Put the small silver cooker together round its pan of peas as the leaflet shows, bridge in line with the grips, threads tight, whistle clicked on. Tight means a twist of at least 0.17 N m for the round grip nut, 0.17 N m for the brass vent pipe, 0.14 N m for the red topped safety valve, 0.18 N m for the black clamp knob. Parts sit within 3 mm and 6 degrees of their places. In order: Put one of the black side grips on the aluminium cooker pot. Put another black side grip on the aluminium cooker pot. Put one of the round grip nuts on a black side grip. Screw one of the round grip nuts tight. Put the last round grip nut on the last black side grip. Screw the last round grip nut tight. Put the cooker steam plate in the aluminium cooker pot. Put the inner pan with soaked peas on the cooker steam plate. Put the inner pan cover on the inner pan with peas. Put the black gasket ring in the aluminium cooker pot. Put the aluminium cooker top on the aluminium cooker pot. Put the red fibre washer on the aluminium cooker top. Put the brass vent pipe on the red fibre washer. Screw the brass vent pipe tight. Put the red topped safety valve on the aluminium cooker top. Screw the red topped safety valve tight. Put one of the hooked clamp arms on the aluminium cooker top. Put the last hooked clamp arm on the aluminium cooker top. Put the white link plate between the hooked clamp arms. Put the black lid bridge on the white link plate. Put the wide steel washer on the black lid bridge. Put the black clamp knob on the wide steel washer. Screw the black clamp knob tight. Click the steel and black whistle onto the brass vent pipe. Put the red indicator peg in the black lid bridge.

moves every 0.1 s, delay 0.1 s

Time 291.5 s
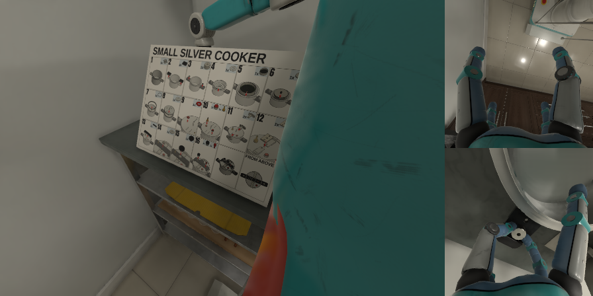C538 R481552408501600501430502428017t500485623i590500614m500515623r412500615e533479360 L412533191500600499586501550126t500573623i573500623m500427623r427500623e404466120 E440538

hold
Rr504500502
Ri496500502r505500503
Rt500509496i499500501m500488495r502500501
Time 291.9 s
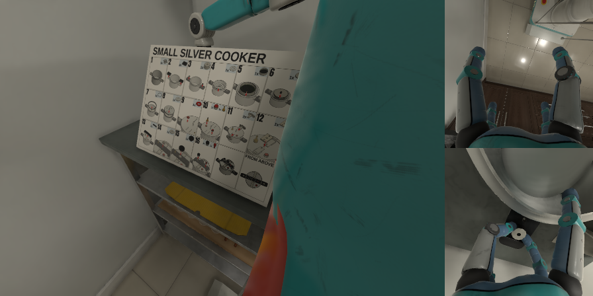C538 R481552408502600501423502437017t500485623i584500618m500515623r418500619e532479360 L412533191500600499586501550126t500573623i573500623m500427623r427500623e404466120 E440538

Rt500499500i501500499m500499500r498500499
Rt500498500i502500499m500501500
Rt500497500m500503500
Rt500497499m500504499
Rt500494499i503500498m500506499r496500497
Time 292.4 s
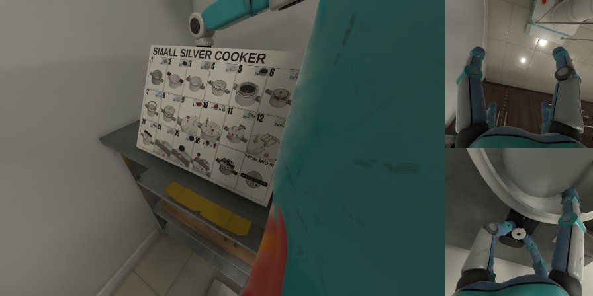C538 R481551408501600501423502437022t500482624i584500618m500517623r417500618e532479360 L412533191500600499586501550126t500573623i573500623m500427623r427500623e404466120 E440538

R501498499t500495500i507500495m500505500r492500494
Rt500497500i508500494r490500493
Ri508500494r491500493
Ri506500495r494500495
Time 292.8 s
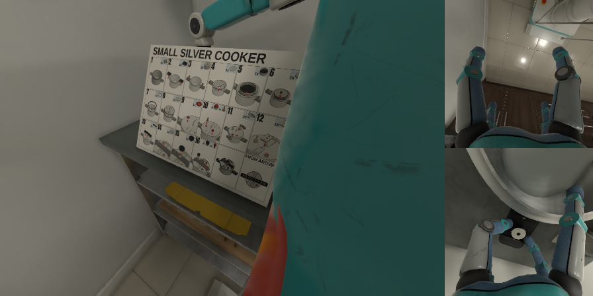C538 R481551408501600501423502436032t500477623i590500614m500522623r411500614e532479360 L412533191500600499586501550126t500573623i573500623m500427623r427500623e404466120 E440538

R501499500500496500500
R501499500500489500500i502500498r498500498
R500499500500478500500r498500498e498498500
R500498500500466500500i502500498r498500498
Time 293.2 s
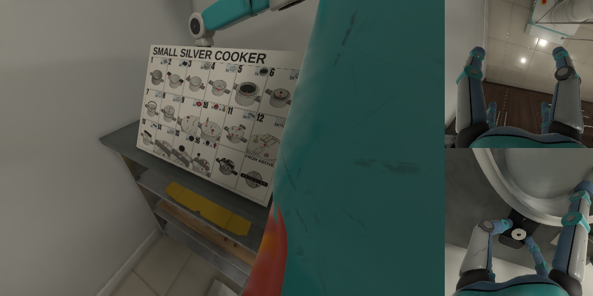C538 R481552408501600501428502431032t500477623i595500610m500523623r408500612e532479360 L412533191500600499586501550126t500573623i573500623m500427623r427500623e404466120 E440538

R500498500500458500500
R501499500500456500500r498500498
R501498500500466500500
R501498500500484500500r497500497
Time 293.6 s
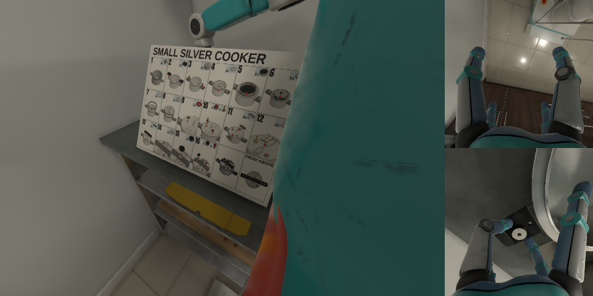C538 R481552408501600501477502403032t500477623i594500610m500523623r409500613e532479360 L412534191500600499586501550126t500573623i573500623m500427623r427500623e404466120 E440538

R500498499500496500500
hold
R500498500500500500500
R501498500
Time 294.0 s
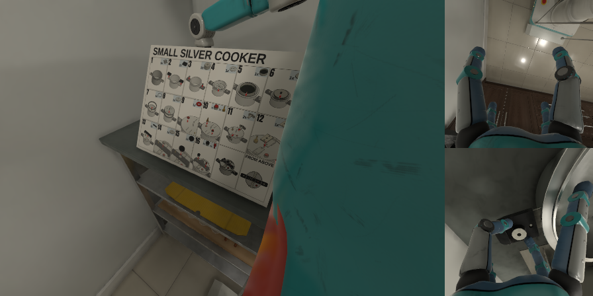C538 R481552408501600501492501400032t500477623i595500610m500523623r410500614e532480360 L412534191500600499586501550126t500573623i573500623m500427623r427500623e404466120 E440538

hold
Rt500505500i502500498m500495500r494500494
hold
Rt500505500m500495500
Rt500505500m500495500
Rt500505500i502500498m500495500
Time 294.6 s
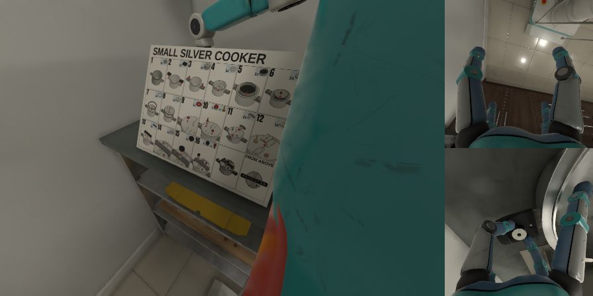C538 R481552408501600501492501400024t500482623i594500610m500519623r408500612e532480360 L412534191500600499586501550126t500573623i573500623m500427623r427500623e404466120 E440538

Rt500505500m500497500
Rt500503498m500494497
Rt500509495i499500500m500485492r498500498
Rt500514491i497500502m500478486r501500501
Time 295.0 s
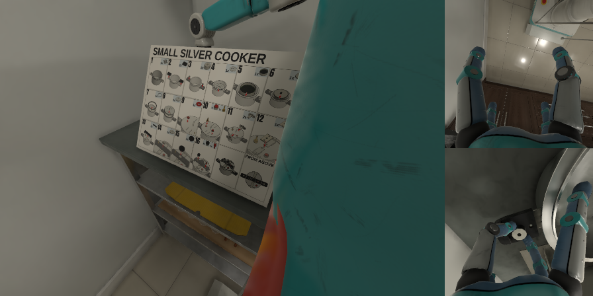C538 R481552408501600501492501400019t500485624i594500611m500517624r408500612e532479360 L412534191500600499586501550126t500573623i573500623m500427623r427500623e404466120 E440538

Rt500515491i495500504m500477486r503500503
R500498500500508500500i496500503r504500503
R501497500500522500500i497500502r504500503
R501497500500532500500i498500501r504500503e500496500
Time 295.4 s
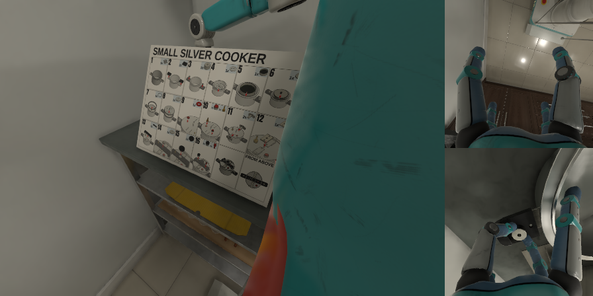C538 R481552408501600501483501402017t500486622i587500616m500516623r412500615e532480360 L412534191500600499586501550126t500573623i573500623m500427623r427500623e404466120 E440538

R501497500500535500500
R500497500500536500500
R501497500500536500500
R501497499501527500500
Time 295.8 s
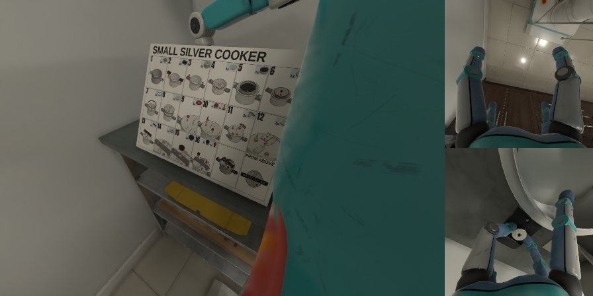C538 R481551409502600500435501424017t500486622i581500620m500516623r415500617e532478360 L412533191500600499586501550126t500573623i573500623m500427623r427500623e404466120 E440538

R500497499501513500500
hold
hold
hold
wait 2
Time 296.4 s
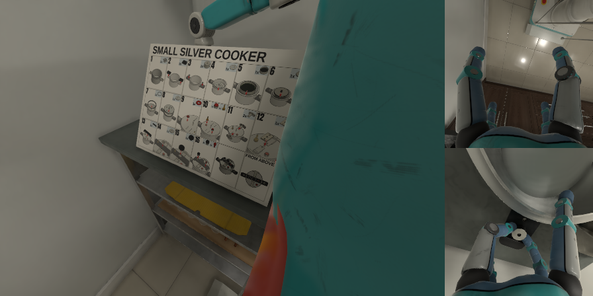C538 R481551408502600501423502437017t500485623i581500620m500516623r415500618e532478360 L412533191500600499586501550126t500573623i573500623m500427623r427500623e404466120 E440538

R501496500
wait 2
Rt500511494i503500498m500483491
Rt500504498i501500499m500494497
Rt500499500i501500500m500501500
Rt500498500m500502500
R500497499t500497500m500503500
Rt500496500m500503500
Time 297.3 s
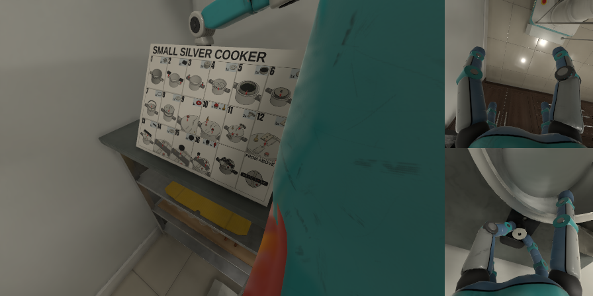C538 R481551409502600501423502437022t500483623i581500620m500518623r415500618e532478361 L412533191500600499586501550126t500573623i573500623m500427623r427500623e404466120 E440538

Rt500495500i507500495m500504500r495500496
Ri511500492r492500494
Ri511500492r494500495
Rt500499500i509500493r495500496
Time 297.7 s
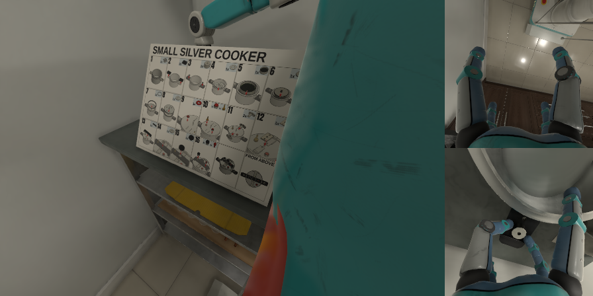C538 R481551408502600501423502437030t500478623i588500615m500522623r412500615e532478361 L412533191500600499586501550126t500573623i573500623m500427623r427500623e404466120 E440538

R501499500500499500500i506500495m500501500r496500496
R501499500500492500500r494500495
R500498499500484500500
R500498499500472500500
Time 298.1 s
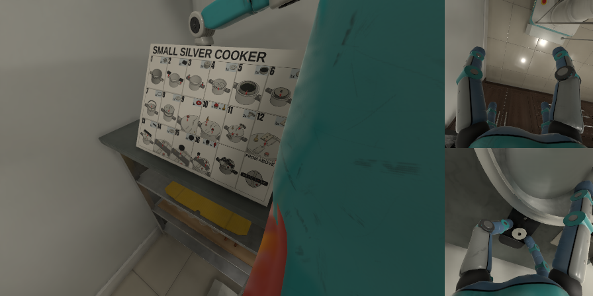C538 R481551409502600501428502430032t500478623i595500609m500522623r406500610e532478361 L412533191500600499586501550126t500573623i573500623m500427623r427500623e404466120 E440538

R501498499500461500500i501500499
R501498499499457500500e499498500
R501498500500460500500
R500498500500474500500
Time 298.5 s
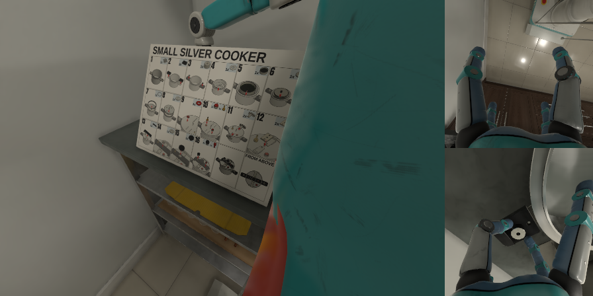C538 R481551408501600501476501403032t500478623i596500609m500523623r404500608e532478360 L412533191499600499586501550126t500573623i573500623m500427623r427500623e404466120 E440538

hold
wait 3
R501498500
R501499500
hold
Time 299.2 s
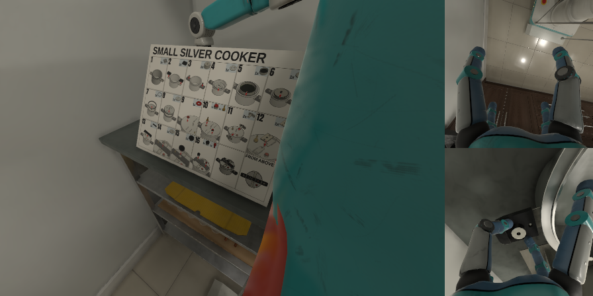C538 R481551408501600501491501400032t500478623i596500608m500523623r404500608e532478360 L412533191500600499586501550126t500573623i573500623m500427623r427500623e404466120 E440538

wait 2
R501498500t500504500m500495500
hold
Rt500504500m500495500
Rt500505500m500495500
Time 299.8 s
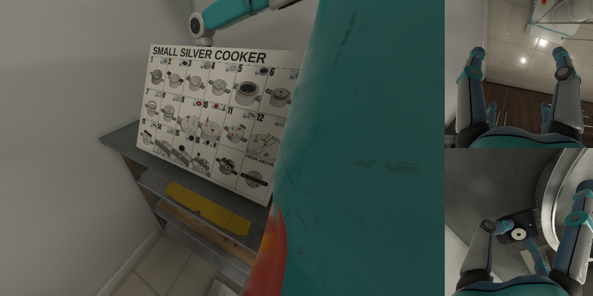C538 R481551408501600501491501400026t500480623i596500608m500520623r404500608e532479360 L412533191500600499586501550126t500573623i573500623m500427623r427500623e404466120 E440538

Rm500495500
Rt500505500m500495500
Rt500503498m500494497
Rt500509495i496500503m500486492r503500502
Rt500514491i495500504m500478486r505500505
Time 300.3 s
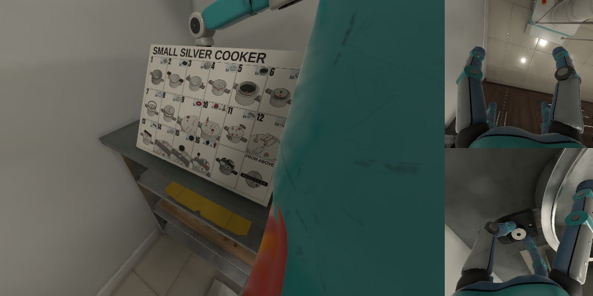C538 R481551408501600501491501400019t500484624i596500608m500516624r404500608e532479360 L412533191500600499586501550126t500573623i573500623m500427623r427500623e404466120 E440538

Rt500515491i495500504m500478486r505500504
R500498500500508500500t500515492i495500504m500478487r505500504
R500498500500522500500i495500504r505500504
R500498500501532501500i495500504r505500504
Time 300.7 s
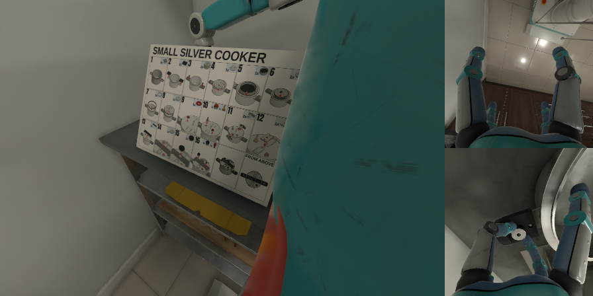C538 R481552408501600501487501401017t500485622i591500613m500515623r409500613e532479360 L412533191500600499586501550126t500573623i573500623m500427623r427500623e404466120 E440538

R500498500501535501500i494500504r506500504
R500498500500535500500
R500498501500536500500i494500504r505500503
R500498501500528500500i494500503r505500503
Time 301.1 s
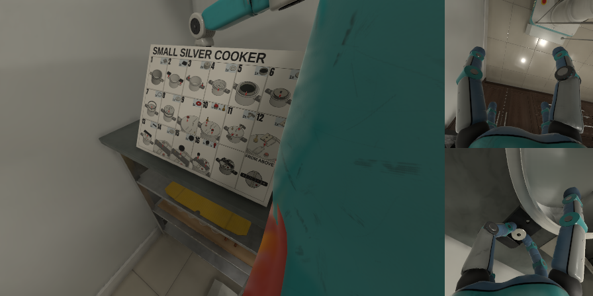C538 R481552408501600501441501419017t500485622i585500617m500515623r415500617e532479360 L412533191500600499586501550126t500573623i573500623m500427623r427500623e404466120 E440538

R500498501500513500500e498497499
hold
Ri496500502r503500501
hold
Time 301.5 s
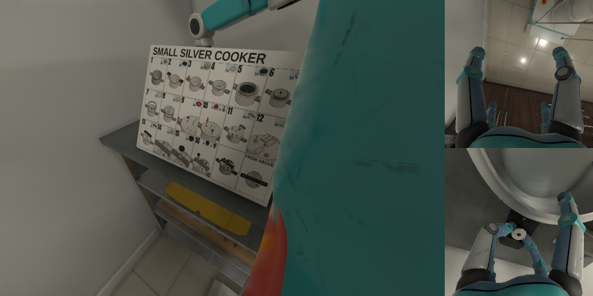C538 R481552409502600501422502437017t500485622i579500620m500515623r419500620e531479360 L412533191499600499586501550126t500573623i573500623m500427623r427500623e404466120 E440538

Rt500508496i499500501m500488494r501500500
Rt500499500i502500499m500499500r498500499
Rt500498500m500501500
Rt500497500m500503500
Rt500497500m500504500
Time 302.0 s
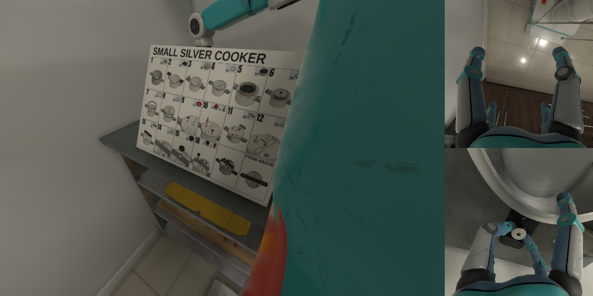C538 R481552409502600501423502437021t500483623i578500621m500517623r420500620e531479360 L412533191500600499586501550126t500573623i573500623m500427623r427500623e404466120 E440538

Rt500496500i505500497m500505500r495500497
Ri511500493m500505500r490500494
Rt500497500i513500492r489500493
Ri512500492r490500492
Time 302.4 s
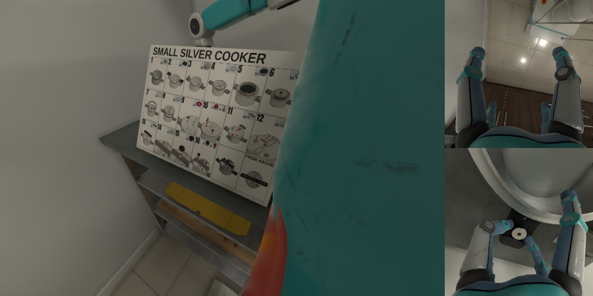C538 R481552409502600501423502437030t500479623i585500617m500521623r414500616e531479360 L412533191500600499586501550126t500573623i573500623m500427623r427500623e404466120 E440538

Ri508500494r493500494
R501498499500496500500
R501498499500489500500i502500498r496500497
R501498500500478500500
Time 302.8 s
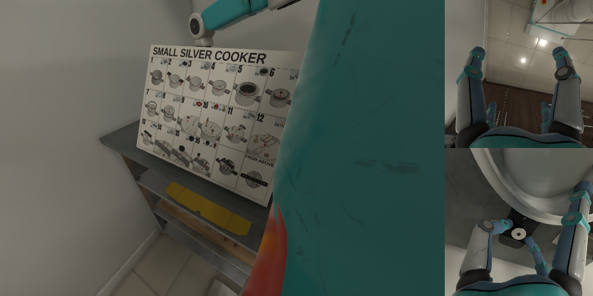C538 R481552409502600501426502433032t500477623i595500610m500523623r406500610e531479360 L412533191500600499586501550126t500573623i573500623m500427623r427500623e404466120 E440538

R501498500500466500500i502500498
R500498500500458500500
R500498499500456500500
R500499499500465500500
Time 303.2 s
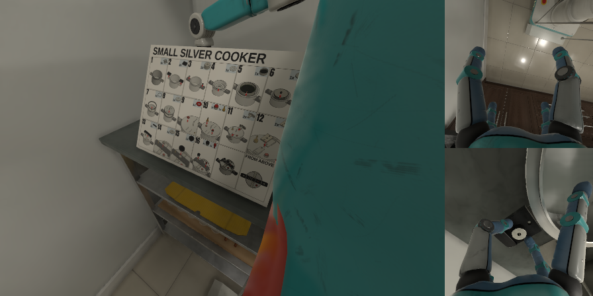C538 R481552409501600501469502405032t500477623i594500610m500523623r403500608e532479360 L412533191500600499586501550126t500573623i573500623m500427623r427500623e404466120 E440538

R501498500500483500500
hold
hold
Rt500504500i502500498m500496500
Rm500495500
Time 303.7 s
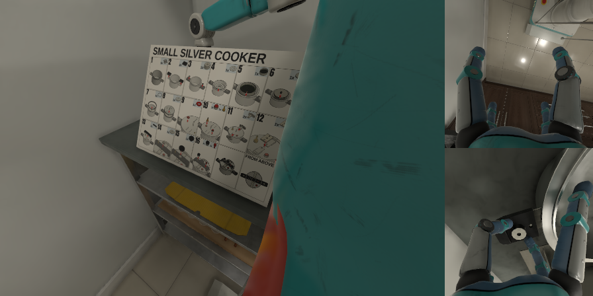C538 R481552409501600501492501400032t500477623i595500610m500523623r404500608e532480360 L412533191500600499586501550126t500573623i573500623m500427623r427500623e404466120 E440538

Rt500504500m500495500
Rt500504500m500495500
Rt500504500i502500498m500495500
Rt500504500m500495500
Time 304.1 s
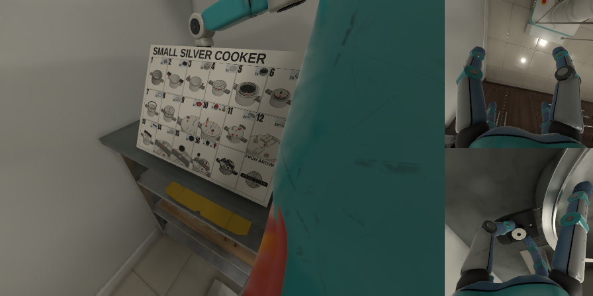C538 R481552409501600501492501400022t500483623i594500610m500517623r404500608e532480360 L412533191500600499586501550126t500573623i573500623m500427623r427500623e404466120 E440538

R501498499500502500500t500501500m500498499
R501499499500515500500t500506497i501500499m500490495r501500501e499496500
R501499499500528500500t500512493i498500501m500482489r504500503
R500498500500534501500t500516491i496500503m500478487r507500505
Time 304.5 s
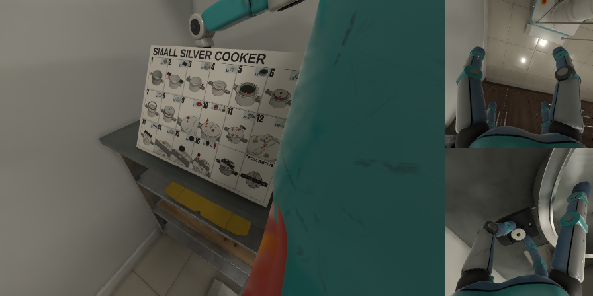C538 R481552408501600501477502403019t500484623i594500611m500515623r404500609e532479360 L412534191500600499586501550126t500573623i573500623m500427623r427500623e404466120 E440538

R501499499500535501500i495500504
R501498499500536500500i496500503r505500504
R501497499500533500500i498500502r506500504
R501497499500521500500i498500501
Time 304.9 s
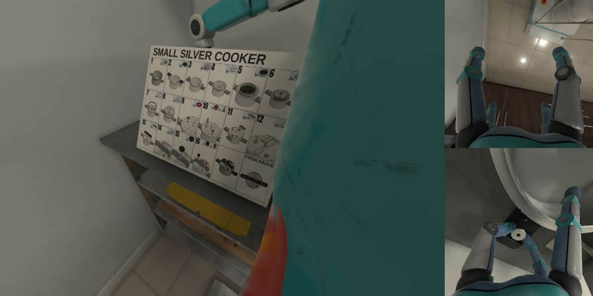C538 R481552409501600501427501432017t500485623i586500617m500515622r412500615e532479360 L412534191500600499586501550126t500573623i573500623m500427623r427500623e404466120 E440538

Rr506500504
Ri499500501r506500503
Ri496500502r506500503
Rt500512494i497500502m500484491r503500502
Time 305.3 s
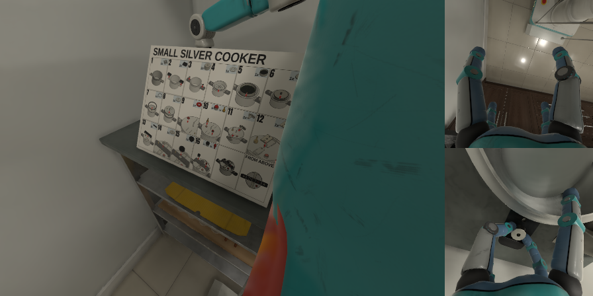C538 R482551409501600500423501436017t500485623i585500617m500515622r418500619e534478361 L414532191500600499586501551126t500573623i573500623m500427623r427500623e406465121 E440538

Rt500504498i499500500m500494497r498500499
Rt500499500i503500498m500501500r496500498
Rt500498500m500502500
Rt500497500i502500499m500503500
Rt500496500m500504500
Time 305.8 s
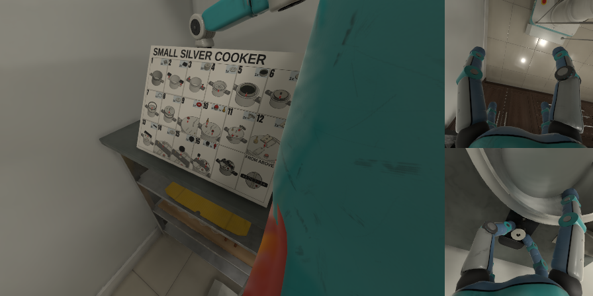C538 R481552408501600500423501436022t500482623i584500618m500517623r417500618e532479360 L412534191500600499586501550126t500573623i573500623m500427623r427500623e404466120 E440538

Rt500495500i506500496m500505500r494500496
Rt500497500i508500494r491500494
Rr491500494
Ri506500495r492500494
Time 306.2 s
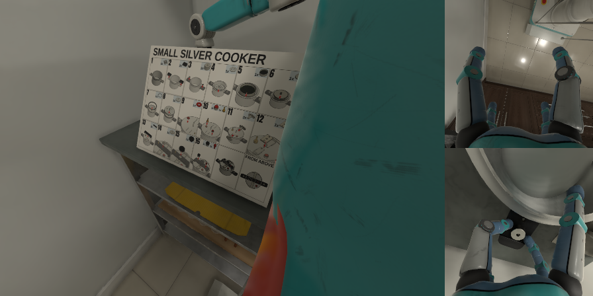C538 R481552408501600500423501436031t500478623i590500614m500521623r411500614e532479360 L412534191500600499586501550126t500573623i573500623m500427623r427500623e404466120 E440538

R501498500500499500500i505500496
R500498500500492500500
R500498500500484500500r498500498
R500498500500472500500
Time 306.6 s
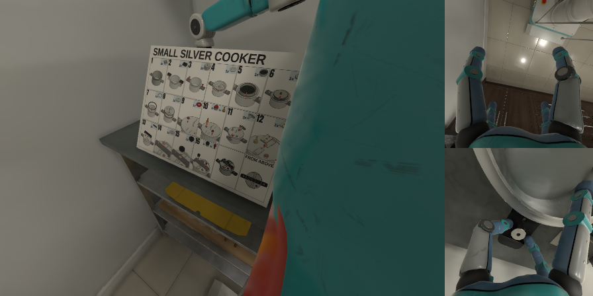C538 R481552409501600500428501430031t500478623i596500609m500522623r405500609e532479360 L412534191500600499586501550126t500573623i573500623m500427623r427500623e404466120 E440538

R500498500500461500500e499498500
R500498500500457500500
R501497500500459500500
R501498499500474500500
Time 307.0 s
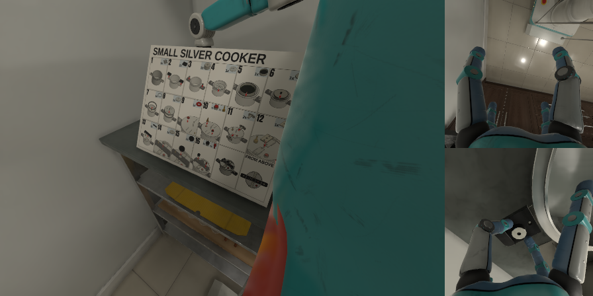C538 R481552409501600501477501403031t500478623i596500609m500522623r404500608e532479360 L412534191500600499586501550126t500573623i573500623m500427623r427500623e404466120 E440538

hold
hold
R501498500500500500500
hold
hold
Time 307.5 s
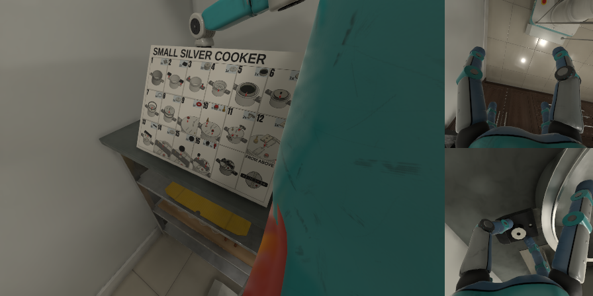C538 R481552409501600501492501400031t500478623i596500609m500522623r404500608e532479360 L412534191500600499586501550126t500573623i573500623m500427623r427500623e404466120 E440538

Rt500504500m500496500
hold
Rt500504500m500496500
Rt500504500m500495500
Rt500504500
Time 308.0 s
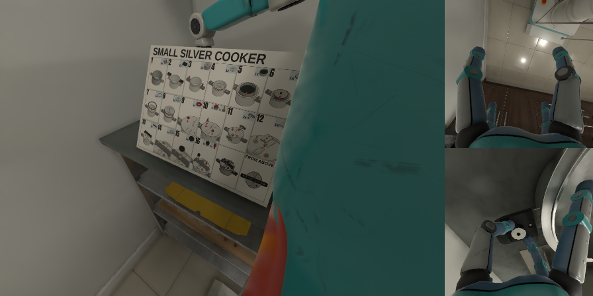C538 R481552409501600501492501400024t500482623i596500609m500519623r404500608e532479360 L412534191500600499586501550126t500573623i573500623m500427623r427500623e404466120 E440538

Rt500505500m500495500
Rt500501500m500499500
Rt500506496i499500501m500490495r502500502
Rt500512493i497500503m500482490r505500504
Rt500516491i494500505m500478486
